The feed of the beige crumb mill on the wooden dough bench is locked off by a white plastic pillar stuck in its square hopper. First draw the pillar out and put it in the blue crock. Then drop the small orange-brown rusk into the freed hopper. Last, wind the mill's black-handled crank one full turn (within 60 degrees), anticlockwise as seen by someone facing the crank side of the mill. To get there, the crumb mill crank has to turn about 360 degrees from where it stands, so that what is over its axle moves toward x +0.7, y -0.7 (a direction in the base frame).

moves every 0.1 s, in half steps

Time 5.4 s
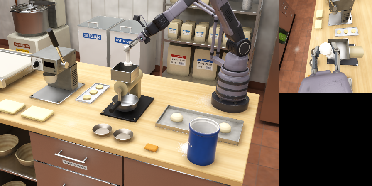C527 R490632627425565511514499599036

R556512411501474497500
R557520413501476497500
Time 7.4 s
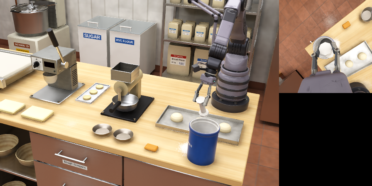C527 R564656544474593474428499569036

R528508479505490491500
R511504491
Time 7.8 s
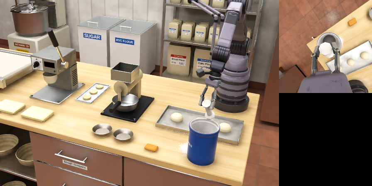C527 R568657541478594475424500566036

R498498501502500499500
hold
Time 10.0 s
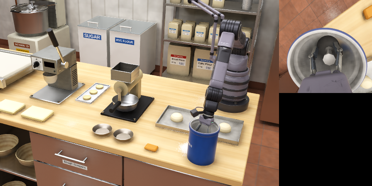C527 R566700541478594475424500565047

R500472500
R500442500
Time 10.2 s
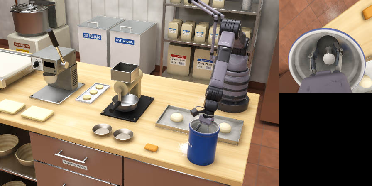C527 R566698541478594475424500565047

R500418500
R498404501
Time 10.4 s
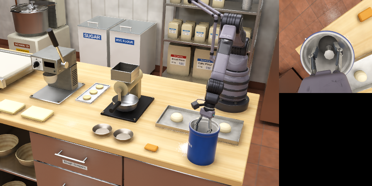C527 R566689541478594475424500565047

R485400506499498503500
R466410512494498507500
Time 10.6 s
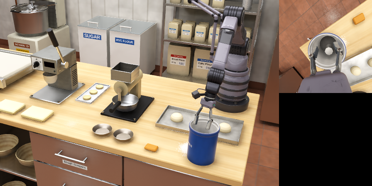C527 R565677541478594474424500565047

R439448526488496514500
R414484539484492520500
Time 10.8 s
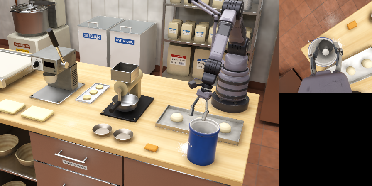C527 R561671543475592471424499564047

R406510544483490520500
R404522545483490520500
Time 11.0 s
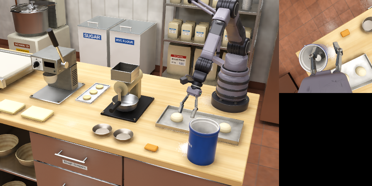C527 R548672549468587463421497561047

R410536543482488519500
R416550542480486515515
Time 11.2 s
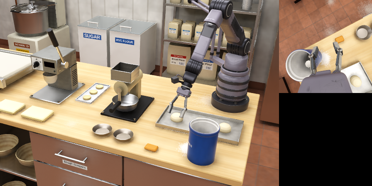C527 R538676554463582456419495558047

R428566541481484510500
R442578538480482509531
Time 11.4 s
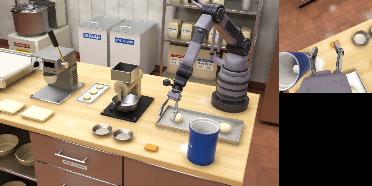C527 R530683559463577447415495553054

R455588532479482507500
R467594525480482504500
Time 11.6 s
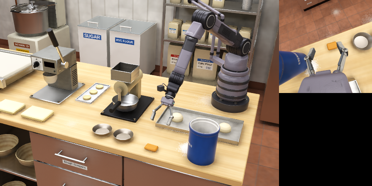C527 R526690562464573441413497549066

R479586518482484503500
R488568512486488502500
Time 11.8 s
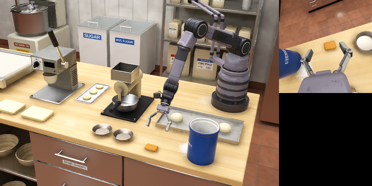C527 R522702564468566432409499541079

R493542505492492501500
R498518501496498502500
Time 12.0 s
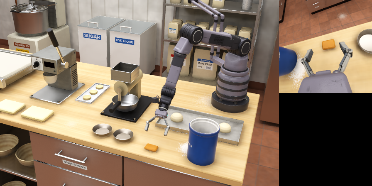C527 R521707565470564429408500539079

R500504500
R500500500500500500500
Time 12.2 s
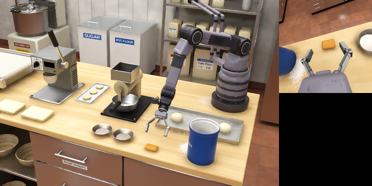C527 R521708565470563428408500539079

hold
hold
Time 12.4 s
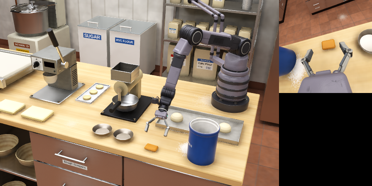C527 R521708565470563428408500538079

R491516489
R484530477
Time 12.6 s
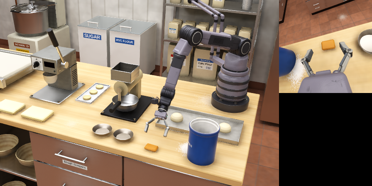C527 R520709564470563428408500538079

R485540474
R487544479
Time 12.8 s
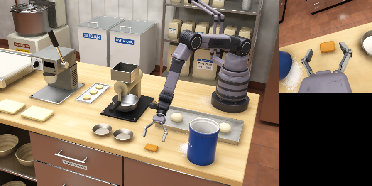C527 R519714561470563428408500538079

R492540486
R496532491
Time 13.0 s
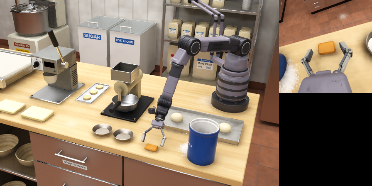C527 R517718559470563428408500538079

R498518496
hold
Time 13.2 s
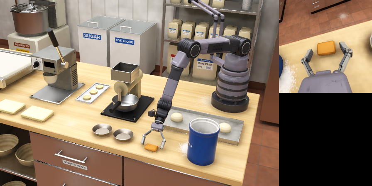C527 R517721559470563428408500538079

hold
R500500500500500500460
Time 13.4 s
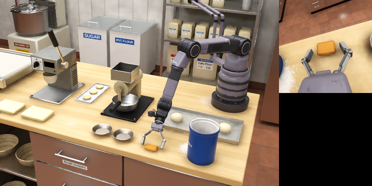C527 R517721559470563428408500538079

R500500500500500500460
R500500500500500500460
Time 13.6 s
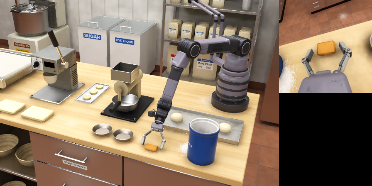C527 R517721559470563428408500538074

R500500500500500500460
R500500500500500500460
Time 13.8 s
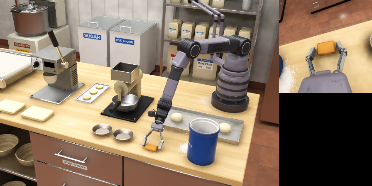C527 R517721559470563428408500538058

R500500500500500500460
R500500500500500500490
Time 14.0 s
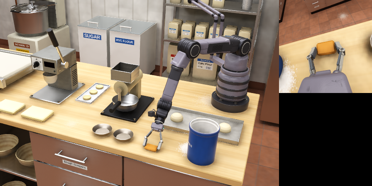C527 R517721559470563428408500538056

R500500500500500500490
R500500500500500500490
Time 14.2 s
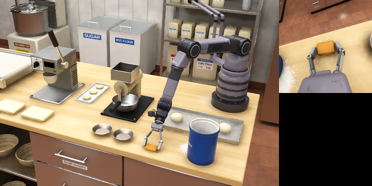C527 R517721559470563428408500538055

hold
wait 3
R500474500
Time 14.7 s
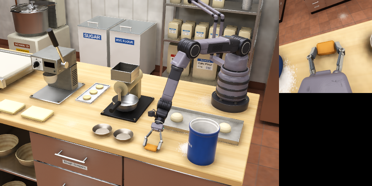C527 R517720559470563428408500538055

R499444503
R492420512500502500500
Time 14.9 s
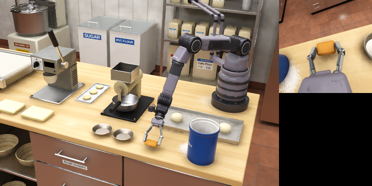C527 R517712559470563428408500539055

R485406521502506499500
R479404533502510499500
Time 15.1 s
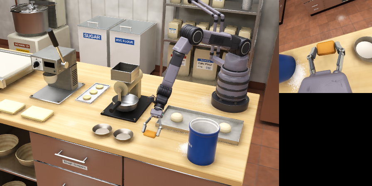C527 R516704562469563429409500540055

R473408544500512500500
R470412552500512500500
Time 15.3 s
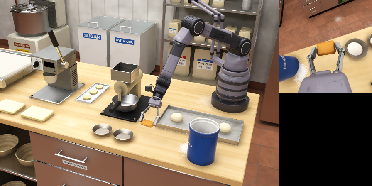C527 R512691568465563431411500546055

R471414554500512500500
R471414554499514503500
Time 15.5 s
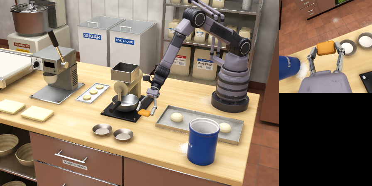C527 R509682574461563433413500550055

R470414556498514505500
R471414556498514505500
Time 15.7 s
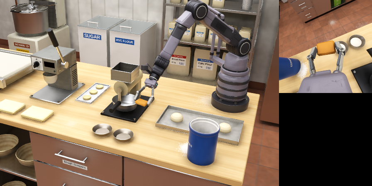C527 R505672581456562435416498555055

R472414557498516505500
R471418560498516505500
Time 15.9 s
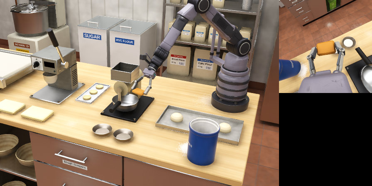C527 R503665585452561437419497559055

R471420564498516505500
R469428570500518504500
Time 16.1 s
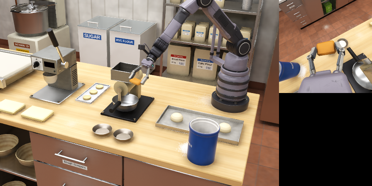C527 R499654595446559440424496565055

R468436579501520502500
R468450588500524500500
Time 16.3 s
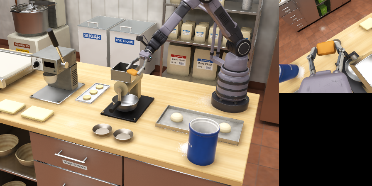C527 R496647604441559445430496571055

R465466591501524497500
R463484598502526495500
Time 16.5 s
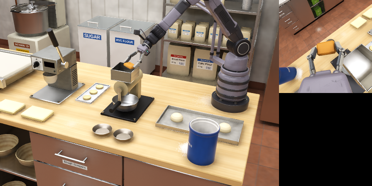C527 R492644614437560451437496577055

R466502599503526492500
R470522598504526490500
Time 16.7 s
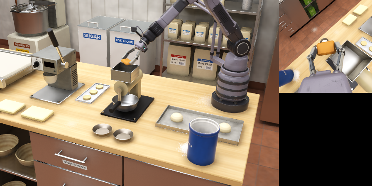C527 R488645626434563458445497583055

R472534592503524488500
R478538577503520488500
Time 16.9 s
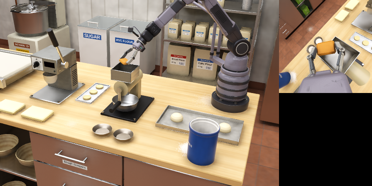C527 R485649636434566465452499588055

R484536559502516488500
R491522534501510493500
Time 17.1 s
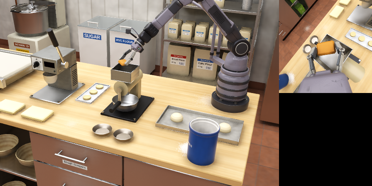C527 R484653641435569469457500590055

R497510512
hold
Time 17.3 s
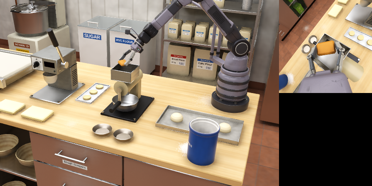C527 R484654642435569469458500591055

hold
hold
R500514500
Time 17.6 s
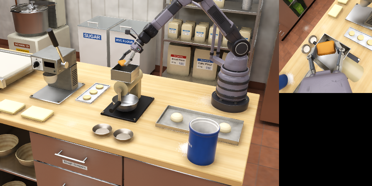C527 R484654642435569469458500591055

R500528500
R497540499
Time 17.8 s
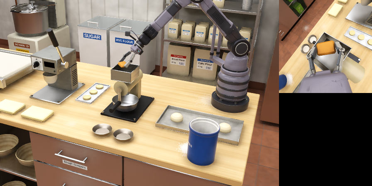C527 R484657642435569469457500591055

R497548497
R497544497
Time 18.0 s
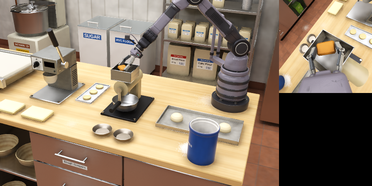C527 R483662642435569469457500590055

R497532499500500500515
R498518501500500500509
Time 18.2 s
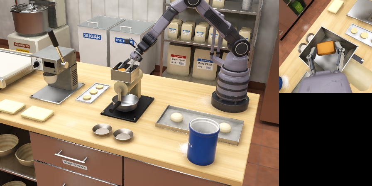C527 R483666642435569469457500590056

hold
R500500500
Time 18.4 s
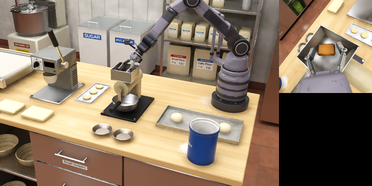C527 R483667642435569469457500590064

hold
hold
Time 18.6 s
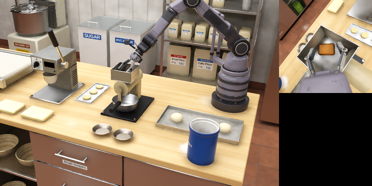C527 R483667642435569469457500590064

hold
R505474502
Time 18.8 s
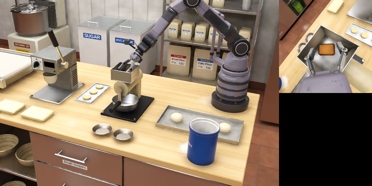C527 R483667642435569469457500590064

R509448501
R509438490507498501500
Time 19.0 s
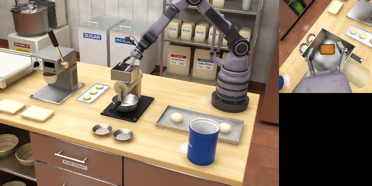C527 R484661642435569469457500591064

R507442475514494503500
R501464452524492505500
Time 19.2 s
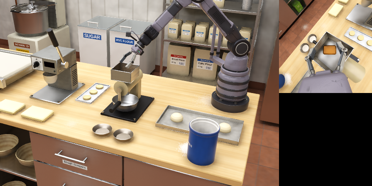C527 R485654639435570472456495589064

R495490432532490508500
R496512428534488509500
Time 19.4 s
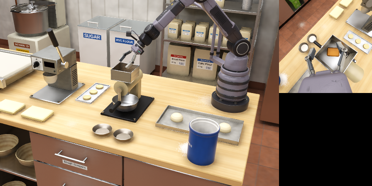C527 R484653632433571478453483586064

R495524432535488511500
R496532439535490511500
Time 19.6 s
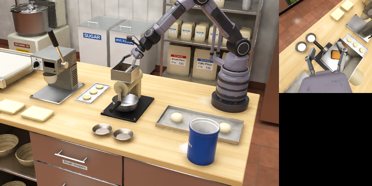C527 R484655626432571483450473582064

R495538448535492511500
R496544456535494511500
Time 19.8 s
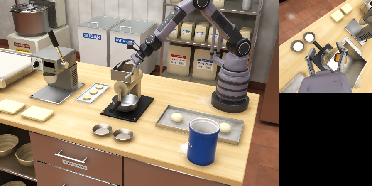C527 R483660618429570492449457574064

R499550461535494511496
R501552467535494511500
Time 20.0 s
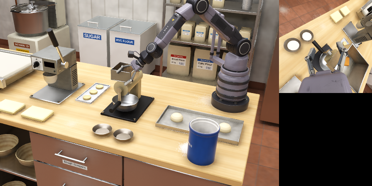C527 R483664615427568498449448569064

R501554471535494511491
R501558478536496513500
